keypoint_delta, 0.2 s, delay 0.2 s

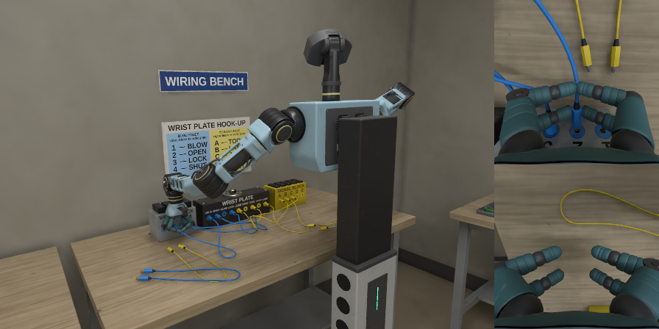R 509 460 1571, 4 100 -7, -82 0 -57, 34, tips 19 -25 110, 19 25 109, -19 26 110, -19 -25 109. L -294 533 1297, 5 100 -7, -82 0 -57, 0, tips 19 6 109, 19 -7 108, -19 -12 108, -19 13 107. Base. Camera 574, -1 19 98, 100 3 0

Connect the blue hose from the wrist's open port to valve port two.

R500500500497500497504500502t500499500i500500500m500500500r500499500 L491500514500499499500499499t500492493i500513490m500511492r500489492 B500500500
